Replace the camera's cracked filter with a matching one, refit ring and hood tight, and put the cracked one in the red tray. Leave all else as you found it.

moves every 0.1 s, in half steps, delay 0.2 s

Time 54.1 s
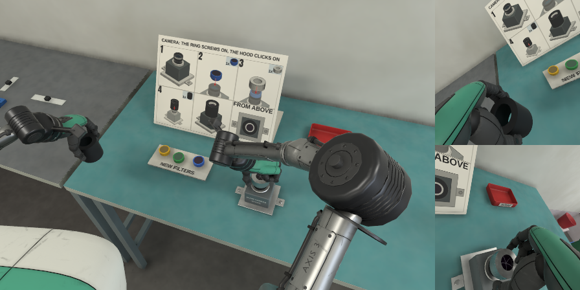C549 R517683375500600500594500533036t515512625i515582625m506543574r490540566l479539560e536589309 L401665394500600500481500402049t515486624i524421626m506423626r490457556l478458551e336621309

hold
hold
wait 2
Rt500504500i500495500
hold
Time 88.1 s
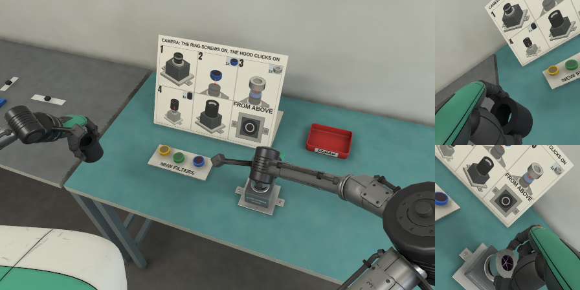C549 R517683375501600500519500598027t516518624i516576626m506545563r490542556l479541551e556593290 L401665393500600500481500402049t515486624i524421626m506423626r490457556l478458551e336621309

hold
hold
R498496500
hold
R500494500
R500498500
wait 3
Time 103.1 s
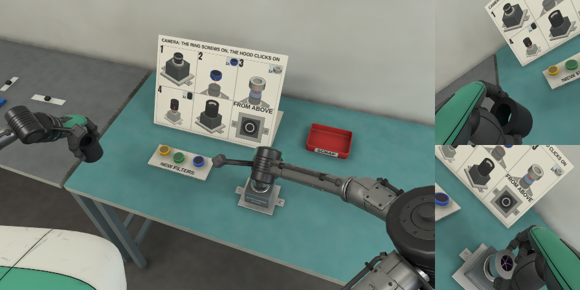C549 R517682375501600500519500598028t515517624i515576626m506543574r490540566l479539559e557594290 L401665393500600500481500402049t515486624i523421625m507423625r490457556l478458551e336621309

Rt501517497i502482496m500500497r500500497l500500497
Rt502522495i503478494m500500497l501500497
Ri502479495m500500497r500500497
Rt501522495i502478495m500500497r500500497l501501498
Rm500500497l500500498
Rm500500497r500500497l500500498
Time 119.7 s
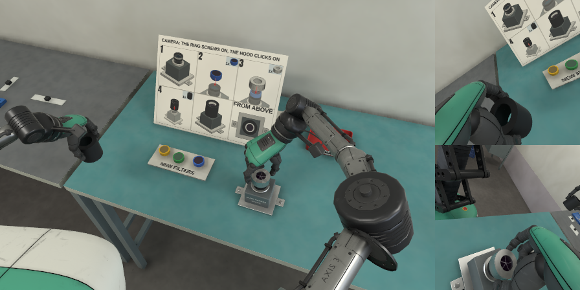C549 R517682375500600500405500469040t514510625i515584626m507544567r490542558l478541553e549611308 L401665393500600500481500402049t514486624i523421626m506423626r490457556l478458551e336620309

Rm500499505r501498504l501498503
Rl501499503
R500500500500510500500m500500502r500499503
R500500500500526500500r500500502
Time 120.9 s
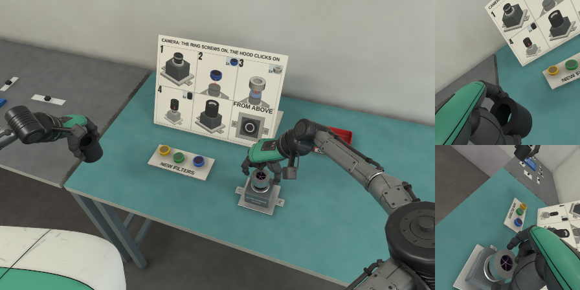C549 R517682375501600499417501555043t515507625i515586626m507544574r490540566l479539559e561605290 L401665393500600500481500402049t514486624i523421626m506423626r490457556l478458551e336620309

R498498500500574500500
R500500500500554500500
R500500502500540500500
R500500500500534500500
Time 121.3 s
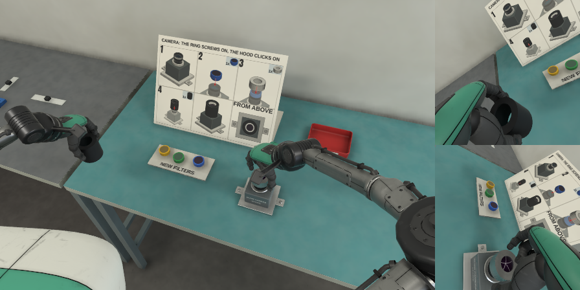C549 R516682375499600499453500588043t515507625i515586626m507544574r490540566l479539559e557591288 L401665393500600500481500402049t515486624i523421626m506423626r490457556l478458551e336620309

R502498500500534498500e403414536
R502498498500530498500e416434529
R500498498500526498500e453468515
R498500498500522500500
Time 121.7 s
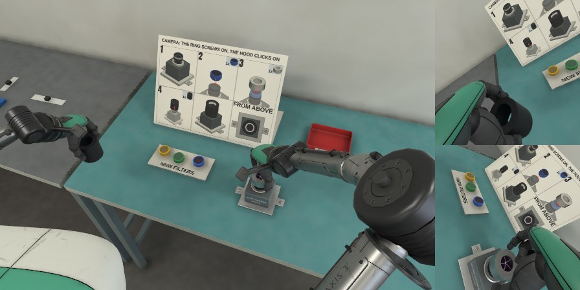C549 R517682375500600500474500597043t515507625i515586626m507544574r490540566l479539559e541576294 L401665393500600500481500402049t515486624i523421626m506423626r490457556l478458551e336620309

R502500502500522500500
R502498502500520502500
R500498502500520500500e531526491
R498498500500520500500
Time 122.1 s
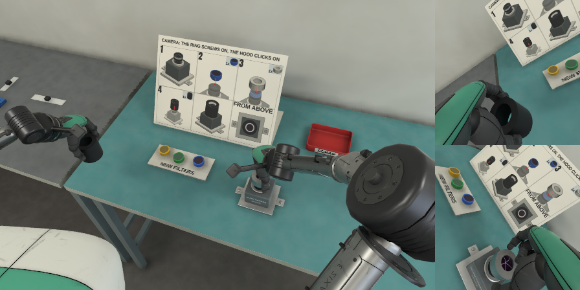C549 R517682375499600500489500599043t515507625i515586626m507544574r490540566l479539559e544578293 L402665393500600500481500402049t515486624i523421626m506423626r490457556l478458551e336620309

R500500500500520500500e527526493
R500498500500518500500e522524496
R500500500500534500500e526536499
R500500498500560500500
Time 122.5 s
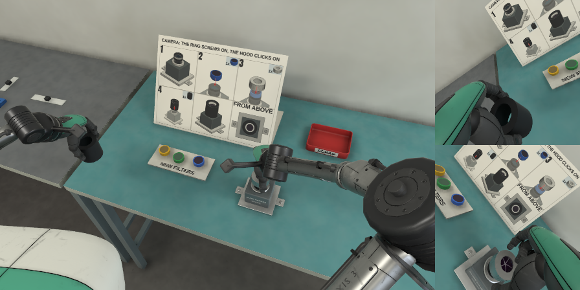C549 R517682375499600500503500600043t515507625i515586626m507544574r490540566l479539559e550583291 L401665393500600500481500402049t515486624i523421626m506423626r490457556l478458551e336620309

R500500500502580500500e497528530
R498498502502586498500e486530542
R500500502500586498500e477530549
R500502500498586500500e467526554
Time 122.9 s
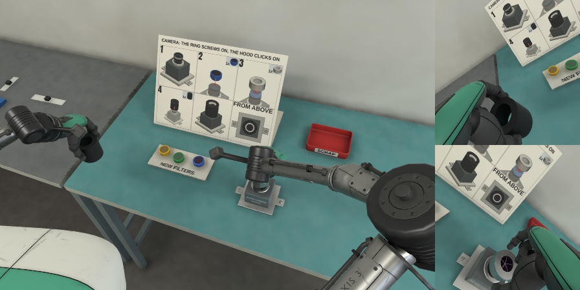C549 R517682375499600501549500587043t515507625i515586626m507544574r490540566l479539559e551589296 L401665393500600500481500402049t515486624i523421626m506423626r490457556l478458551e336620309

R500500500498576500500e467522548
R498500498498560498500
R500502498498536498500
R498496500500516500500
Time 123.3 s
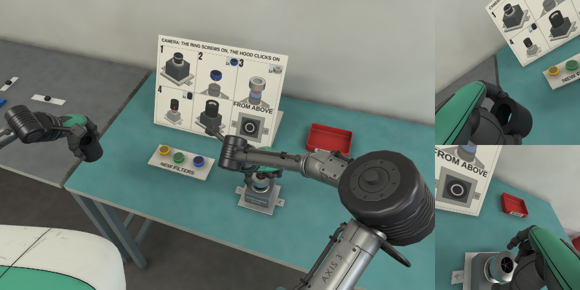C549 R517683375500600500586500551043t515507625i515586626m507544574r490540566l479539559e544594305 L401665393500600500481500402049t515486624i523421626m506423626r490457556l478458551e336621309

hold
hold
hold
Rt500502500i500498500
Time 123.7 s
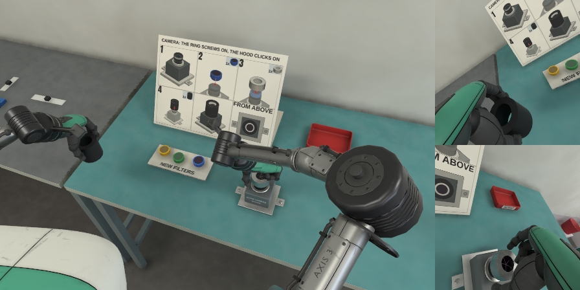C549 R517682375500600500589500545043t515507625i515586626m507544574r490540566l479539559e543593306 L401665393500600500481500402049t515486624i523421626m506423626r490457556l478458551e336621309

Rt500504500i500496500
hold
Rt500504500i500496500
Rt500503500i500496500
Rt500503500i500496500
Rt500503500i500495500
Rt500504500i500495500
Rt500504500i500494500
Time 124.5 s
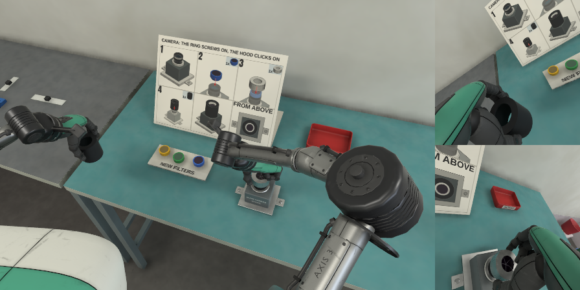C549 R517682375500600500589500545032t515514624i515578626m507544574r490540566l479539559e543593306 L401665393500600500481500402049t515486624i523421626m506423626r490457556l478458551e336621309

Rt500504500i500499500
R500500500t501504499i501494499
Rt501512498i502486497m500500497r500500498l500501498
Rt502520496i503478495r500500497
Rt501521496i502478495m500500497l501500497
R500498500500496500500t501522496i502478495m500500497r500500497l501500498
R500498500500486500500m500500497r500500497l501500498
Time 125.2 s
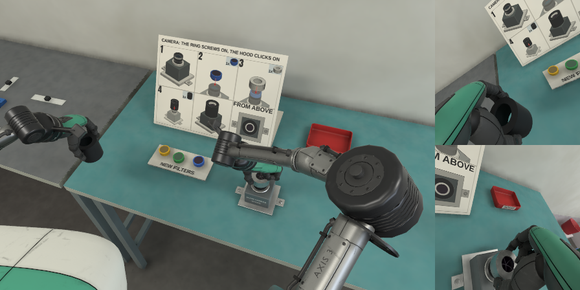C549 R517683375500600500589500545027t515517624i515574625m507544571r490540563l479540557e543593306 L401665393500600500481500402049t515486624i523421626m506423626r490457556l478458551e336621309

R500498500500470500500m500500497l500500498
R500498498500452500500m500500497r500500497l500500498
R500498498500438500500
R502498498500432500500m500500497r500501497l500501498
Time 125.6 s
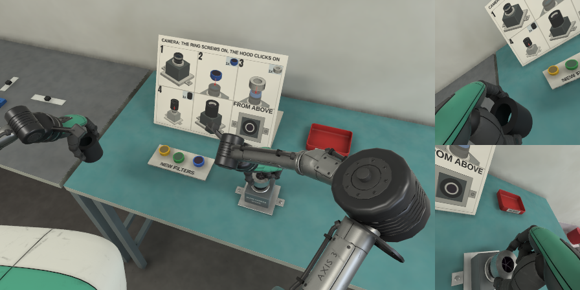C549 R517683376500600500579500561027t515517624i515574625m507544567r490540560l479540555e546593303 L401665393500600500481500402049t515486624i523421626m506423626r490457556l478458551e336621309

R502498498502430500500
R502496498502430500500m500500497l500501498
R502496498500428500500m500501498r499501498
R502496498500430500500
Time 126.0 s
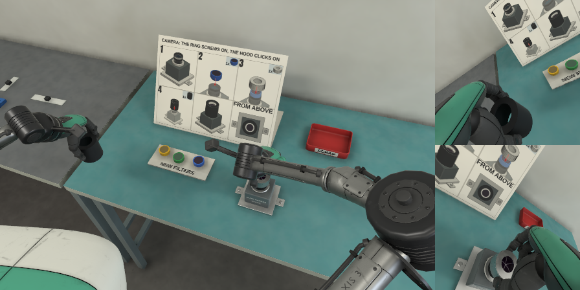C549 R517682375500600500542500591027t516517624i515574625m507544564r490541558l479541552e555595294 L401665393500600500481500402049t515486624i523421626m506423626r490457556l478458551e336621309

R502496498500430502500
R504498498500430502500t499522495r500502499l500501499
R504498500500430500500
R504496500502432500500
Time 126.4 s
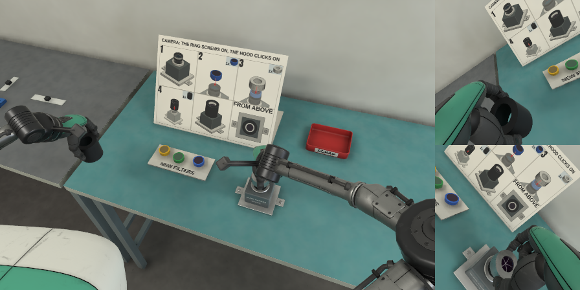C549 R516682375500600499501501600028t517517624i515574625m507545563r490542556l479541551e560597288 L401665394500600500481500402049t515486624i523421626m506423626r490457556l478458551e336621309

R504496502502434502500
R504496502500434502500
R504496502500432500500
R504496502500430500500
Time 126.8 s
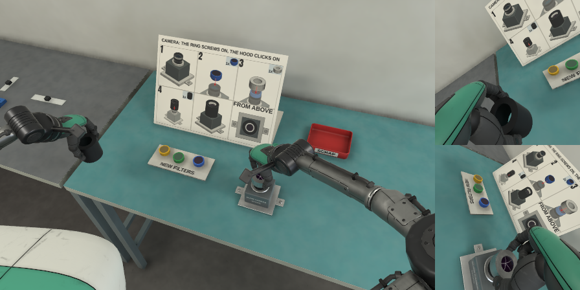C549 R516682375500600500451500587027t517517624i515575626m507545563r490543556l478542551e563602284 L401665393500600500481500402049t515486624i523421626m506423626r490457556l478458551e336621309

R504496502500430502500t497521495i503477494
R504496504500430502500e486514536
R504494504500430502500 Lt503459487
R504494504500428502500
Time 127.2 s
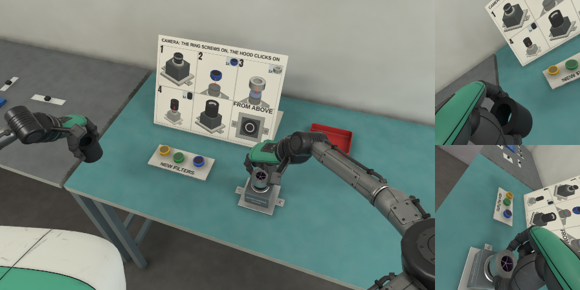C549 R517682375500600500416501554027t517518624i516575626m507545563r490543556l478542551e563609288 L401665393500600500481500402049t515486624i523421626m506423626r490457556l478458551e336621309

R504496502500430500500
R502494502500430500500
R502494504500432500500
R502494504500442500500
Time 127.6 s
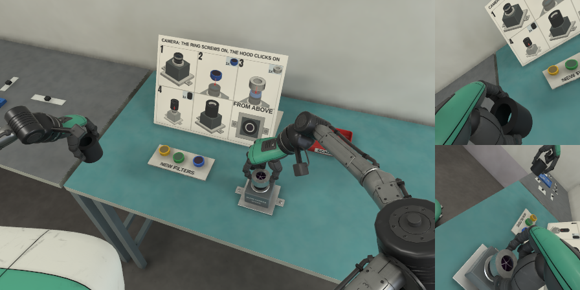C549 R517682375500600500400500509027t516518624i516575626m507545563r490543556l478542551e557611298 L401665393500600500481500402049t515486624i523421626m506423626r490457556l478458551e336620309

R502496504500456500500
R502496504500474500500
Rt497519496
hold
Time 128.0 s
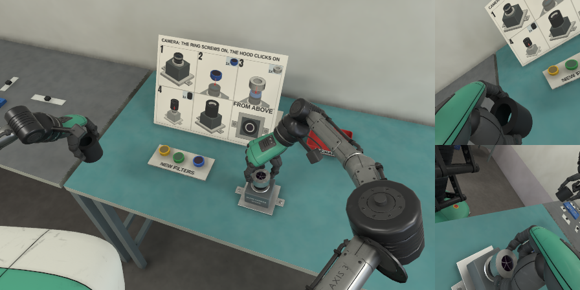C549 R517682375500600500403500477027t516518624i516575626m507545563r490543556l478542551e551612305 L401665393500600500481500402049t515486624i523421626m506423626r490457556l478458551e336620309

hold
hold
R500500500500500500500
hold
hold
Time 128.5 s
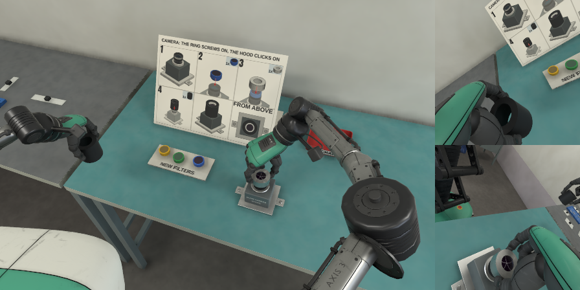C549 R517682375500600500403500476027t515518624i516575626m507545563r490543556l478542551e551612306 L401665393500600500481500402049t515486624i523421626m506423626r490457556l478458551e336620309

hold
R500500500
hold
Rt500520496
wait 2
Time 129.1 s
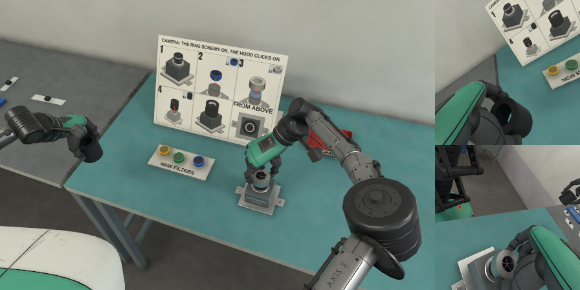C549 R517682374500600500403500476029t514517624i515576626m507545563r490543556l478542551e551611305 L401665393500600500481500402049t515486624i523421626m506423626r490457556l478458551e336620309

R500500500
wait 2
Rt502520496
Rt501513498i501485497
Rt500503500i500496500
Rt500499500i500501500
Rt500499500i500501500
Rt500498500i500502500
Rt500498500i500502500
Rt500494500i500506500m500499503r500499502l500499501
Rt501492500i500509500m500499507r500496504l501497503
Rm500498507r500499505l501498505
Rm500500506r500499503
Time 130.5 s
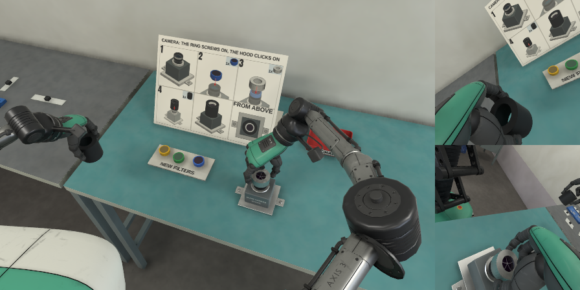C549 R517682374500600500403500476038t514511624i515583626m507544566r490542558l478540552e551611305 L401665393500600500481500402049t515486624i523421626m506423626r490457556l478458551e336620309

Ri500501500m500500505r500501505l500500502
Rl500500503
R500498500500504500500
R500496504500520500500r500500502l500500503
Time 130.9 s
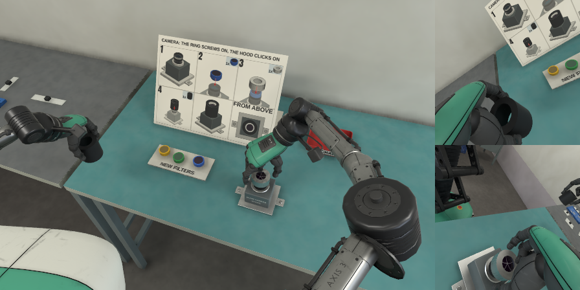C549 R517682374500600500403500476043t515507624i515587626m507543573r490541563l479539556e551611305 L401665393500600500481500402049t515486624i523421626m506423626r490457556l478458551e336620309

R499494506500540500500
R500494504500562500500r500499501
R500498500500576500500r500499501
R500498498500584500500
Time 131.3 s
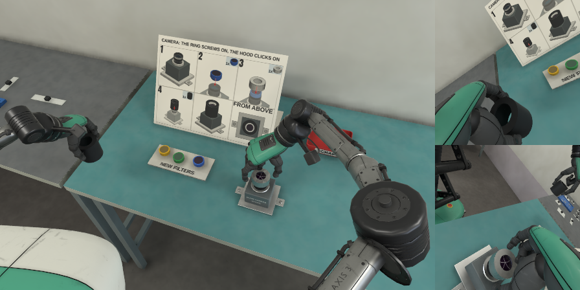C549 R517682375500600500400500501043t515507624i515587626m507543574r490541565l479539559e555610301 L401665394500600500481500402049t515486624i523421626m506423626r490457556l478458551e336620309

R500500498502586500500
R500500498502586500500
R500498498502584500500e512458459
R498498498500580500500
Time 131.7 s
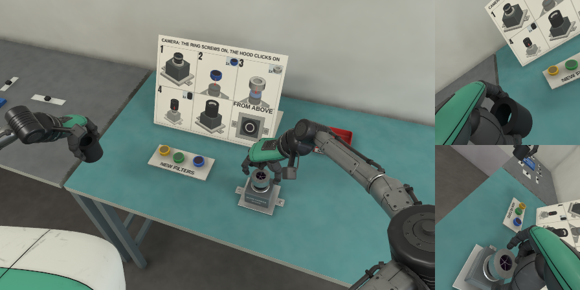C549 R517682375501600500417501556043t515507624i515587626m507543574r490540566l479539559e562607289 L401665393500600500481500402049t515486624i523421626m506423626r490457556l478458551e336620309

R498498500500574500500
R498498500500558502500
R500498500500538500500
R502500498500526500500
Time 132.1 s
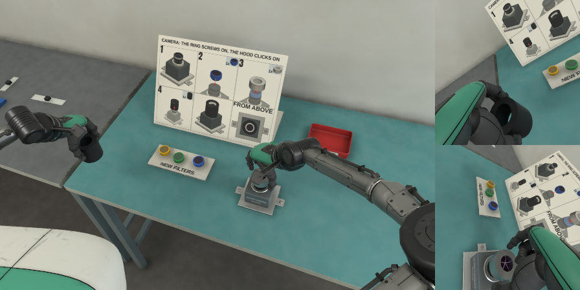C549 R517682375500600500454500589043t515507624i515587626m507543574r490540566l479539559e558592287 L401665393500600500481500402049t515486624i523421626m506423626r490457556l478458551e336620309

R502502500500524500500
R500500500500524500500
R500498502500522498500e413430535
R498500498500522498500e434452525
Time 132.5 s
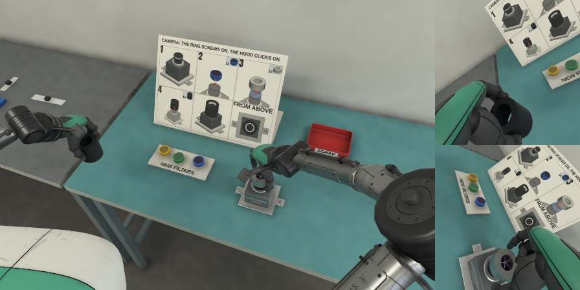C549 R517682375499600500470500595043t515507624i515587626m507543574r490540566l479539559e548580291 L401665393500600500481500402049t515486624i523421626m506423626r490457556l478458551e336620309

R498502496498532500500e498498502
R500504498498552502500e562550482
R502498502502568502500e581574482
R504498504502580500500e545562503
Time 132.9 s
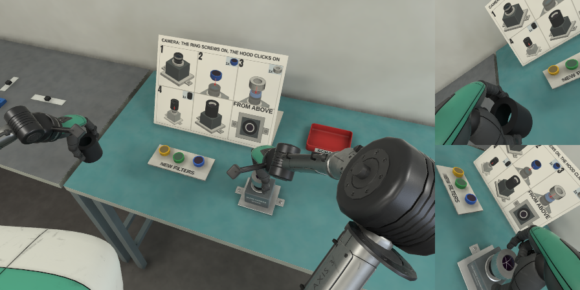C549 R516683375500600499493501600043t515507624i515587626m507543574r490540566l479539559e545578293 L401665393500600500481500402049t515486624i523421626m506423626r490457556l478458551e336620309

R500496502502584498500e511542525
R498502500500586498500e492538541
R496498500500586500500e481528546
R500502498498586500500e469528553
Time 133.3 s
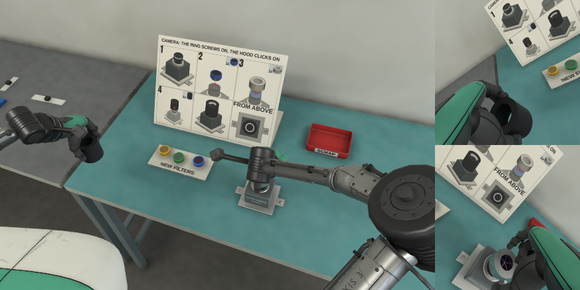C549 R517682375500600500547500588043t515507624i515587626m507543574r490540566l479539559e551589296 L401665393500600500481500402049t515486624i523421626m506423626r490457556l478458551e336620309

R500500498498582500500
R500502498498566500500
R498500500500548500500
R498500498500526500500
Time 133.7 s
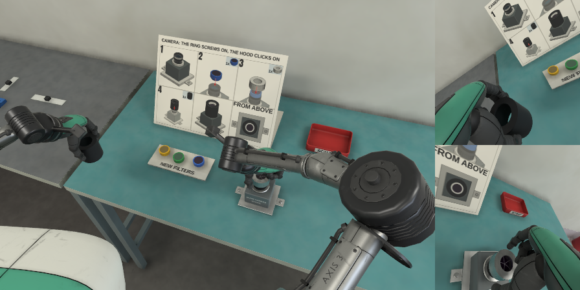C549 R517682375499600500586500551043t515507624i515587626m507543574r490540566l479539559e544592305 L401665393500600500481500402049t515486624i523421626m506423626r490457556l478458551e336620309

hold
hold
R502500500
hold
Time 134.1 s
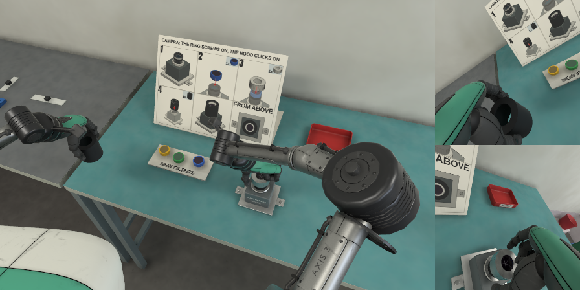C549 R517682375499600501592500540043t515507624i515587626m507543574r490540566l479539559e542593307 L401665393500600500481500402049t515486624i523421626m506423626r490457556l478458551e336620309

R500500500
hold
hold
R500500500
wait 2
Ri500501500
Rt500505500i500497500
